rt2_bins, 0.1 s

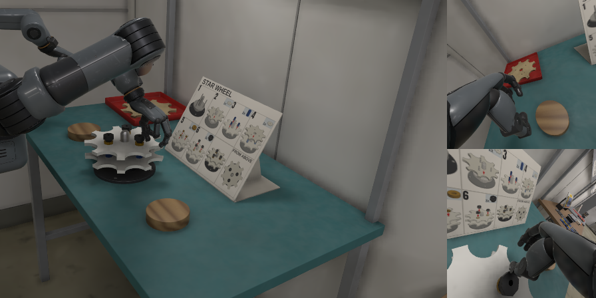R 513 -116 995, 0 -1 -100, 43 -90 1, 39, tips 22 22 123, 26 77 124, 6 77 124, -13 40 66. L 467 340 1068, 4 -13 -99, -97 -25 -1, 21, tips 17 -21 107, 26 -72 109, 6 -44 75, -13 -41 66. Base. Camera -216 -1130 1539, 65 64 -41, 72 -68 9

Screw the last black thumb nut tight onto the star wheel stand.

0 122 132 128 128 128 128 144 126 127 128 128 128 128 128 128 128 128 128 128 128 128 128 128 128 128 199 128 128 128 128 128 128 128 128 128 128 128 128 128 128 128
